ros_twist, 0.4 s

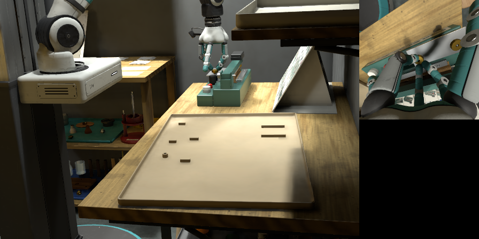R 443 438 93, 1 1 -100, 98 20 1, 12, tips 0 -15 146, 113 -37 129, 8 11 146, -8 11 146, -113 -37 129. Base. Camera 762 -1355 438, -24 93 -29, 97 23 -6

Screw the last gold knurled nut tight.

twist: {linear: {x: -0.001, y: 0.000, z: 0.005}, angular: {x: 0.00, y: 0.01, z: -1.70}}
gripper: {position: 0.012}
thumb: {thumb_x: 0.000, thumb_y: 0.002, thumb_z: 0.002}
index: {index_x: 0.000, index_y: 0.000, index_z: 0.000}
middle: {middle_x: 0.000, middle_y: 0.000, middle_z: 0.000}
ring: {ring_x: 0.000, ring_y: 0.000, ring_z: 0.000}
little: {little_x: 0.000, little_y: 0.000, little_z: 0.000}
cmd_vel: {linear: {x: 0.000, y: 0.000}, angular: {z: 0.000}}
